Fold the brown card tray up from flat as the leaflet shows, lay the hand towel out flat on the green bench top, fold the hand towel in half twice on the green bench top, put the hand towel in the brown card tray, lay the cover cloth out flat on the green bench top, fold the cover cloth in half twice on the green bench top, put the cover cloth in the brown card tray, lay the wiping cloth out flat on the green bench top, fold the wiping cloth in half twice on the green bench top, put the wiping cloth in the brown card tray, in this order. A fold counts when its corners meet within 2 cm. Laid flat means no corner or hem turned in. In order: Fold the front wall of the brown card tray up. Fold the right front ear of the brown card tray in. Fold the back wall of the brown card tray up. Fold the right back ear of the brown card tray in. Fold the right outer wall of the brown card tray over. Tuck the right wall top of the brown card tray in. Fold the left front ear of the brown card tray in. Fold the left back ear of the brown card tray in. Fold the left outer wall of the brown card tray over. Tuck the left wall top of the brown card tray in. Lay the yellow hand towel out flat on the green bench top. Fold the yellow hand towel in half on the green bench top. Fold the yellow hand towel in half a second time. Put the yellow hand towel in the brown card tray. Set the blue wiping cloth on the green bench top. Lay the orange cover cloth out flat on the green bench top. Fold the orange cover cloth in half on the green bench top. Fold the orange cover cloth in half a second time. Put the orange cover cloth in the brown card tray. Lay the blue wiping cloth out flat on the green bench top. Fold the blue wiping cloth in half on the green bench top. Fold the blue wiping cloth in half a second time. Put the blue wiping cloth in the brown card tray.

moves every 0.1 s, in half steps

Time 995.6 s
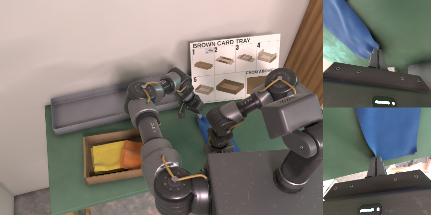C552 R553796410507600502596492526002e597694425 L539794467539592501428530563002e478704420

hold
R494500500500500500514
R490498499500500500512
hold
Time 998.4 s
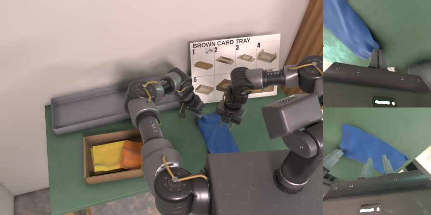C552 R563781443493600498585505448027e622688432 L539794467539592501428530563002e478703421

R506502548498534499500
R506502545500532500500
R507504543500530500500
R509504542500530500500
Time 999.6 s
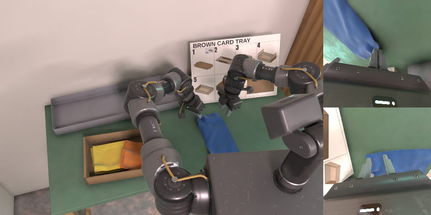C552 R566784466493600500542503409033e617694431 L539794467539592501428530563002e478703421

R499506523502514501503
R499506520502514501500
R500506518500514500500
R500506516500512500495
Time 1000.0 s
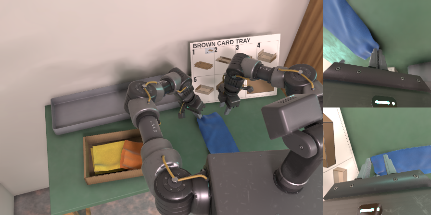C552 R566786470493600501533503406036e614696430 L539794467539592501428530563002e478703421

R500506516500510500500
R501504511500508500500
hold
hold
hold
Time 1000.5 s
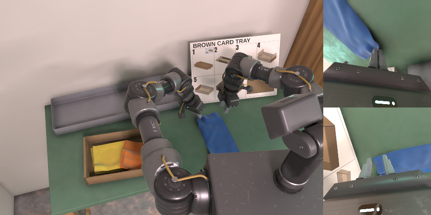C552 R566786471493600501529503404032e611697429 L539794467539592501428530563002e478703421

hold
hold
R500504500500500506500
R502506501498500511500
R506508500496500517500
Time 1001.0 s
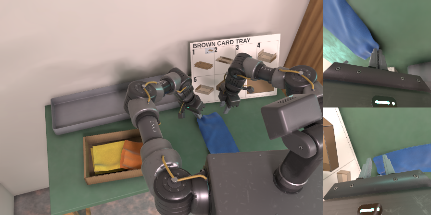C552 R566787471488599501528504404032e615698430 L539794467539592501428530563002e478703421

R506508500494500522500
R505510497495502527500
R505512497492502530500
R507514498491500535500
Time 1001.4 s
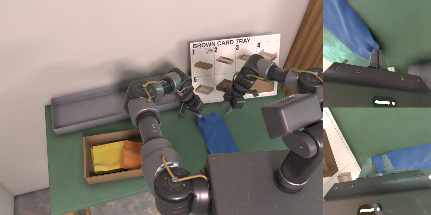C552 R567789471469595496527505404032e627702431 L539794467539592501428530563002e478703421

R508516497491500537503
R508514497493502536500
R508512497492502533500
R507510498493500529496
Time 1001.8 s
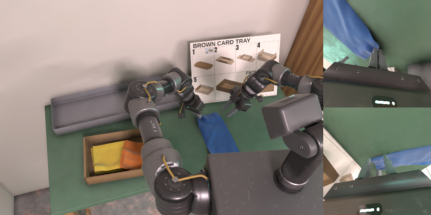C552 R569791470447585492525506403035e641710430 L539794467539592501428530563002e478703421

R507510498495500524500
R504508498496502520500
R504506498497502516500
R503502500498500509500
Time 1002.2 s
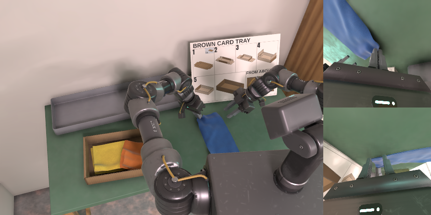C552 R570793470437577490523507403031e647715428 L539794467539592501428530563002e478703421

hold
hold
hold
hold
hold
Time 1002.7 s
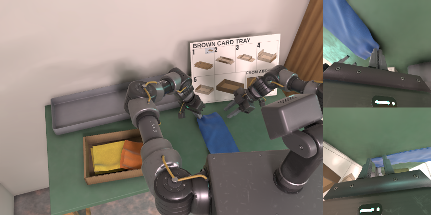C552 R570793470437577490524506403031e647715428 L539794467539592501428530563002e478703421

R497500503499500502531
R496500507
hold
hold
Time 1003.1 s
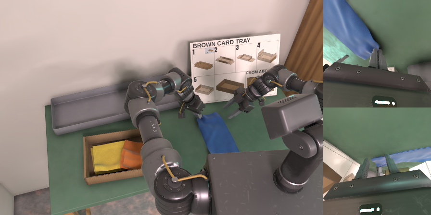C552 R570793471436576489524506403053e645715428 L539794467539592501428530563002e478703421

R500502500
hold
hold
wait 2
R497498500500500494497 L500504500502504501500
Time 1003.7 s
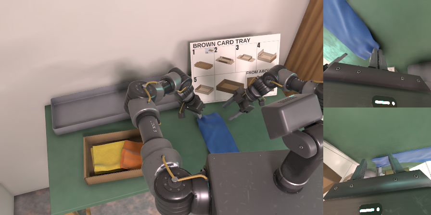C552 R570793471436576489523506403062e645715428 L539794467539592501428530563002e478703421

R494494500501500487490 L500504500504508501500
R490490502502500483500 L497504500507512501500
R489492501501498480500e467466511 L497504500509514502500
R485490502501498477500 L497504500510518504500
